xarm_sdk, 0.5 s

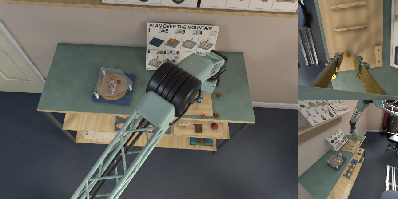R 842 -564 880, 0 0 -100, 97 -26 0, 44. Base. Camera 219 -289 2021, 46 2 -89, 6 -100 1
arm.set_servo_cartesian([842.0, -564.3, 879.5, -180.0, 0.0, 75.0])
arm.set_gripper_position(211)
base.move(0.0, 0.0, 0.0)

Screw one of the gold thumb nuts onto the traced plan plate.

arm.set_servo_cartesian([842.1, -565.1, 854.9, -180.0, 0.0, 75.0])
base.move(0.0, 0.2, 0.0)
